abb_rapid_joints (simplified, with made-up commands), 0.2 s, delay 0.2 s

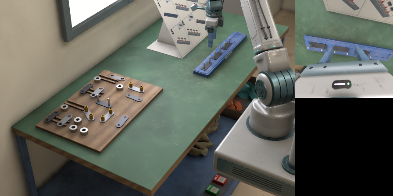R joints 41 41 -5 84 4 54 -62, 478 -411 88, 0 -1 -100, 26 -97 1, 71. Torso joints 494. Base. Camera -254 1257 1058, 44 -69 -58, -85 -53 -2
MoveAbsJ [40.8,41.3,-5.4,84.5,3.8,54.3,-61.9], v10, fine, tool0;
g_MoveTo 71.2;
Set_torso [493.6];
Set_base [0.0,0.0,0.0];

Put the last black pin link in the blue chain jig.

MoveAbsJ [33.6,36.8,-1.9,92.8,0.9,50.7,-63.1], v300, fine, tool0;
Set_base [0.1,0.0,0.0];
